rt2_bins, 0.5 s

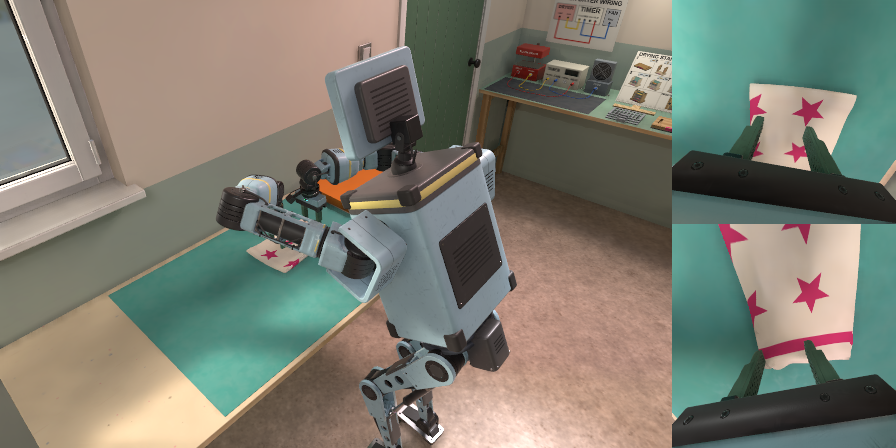R 511 -23 96, 0 -1 -100, 100 5 0, 55. L 517 145 98, 1 -1 -100, 100 -6 1, 55. Base. Camera -518 945 1091, 56 -59 -58, -74 -67 -2

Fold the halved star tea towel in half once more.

0 129 131 98 130 130 119 128 127 129 98 129 128 135 127 128 128 128
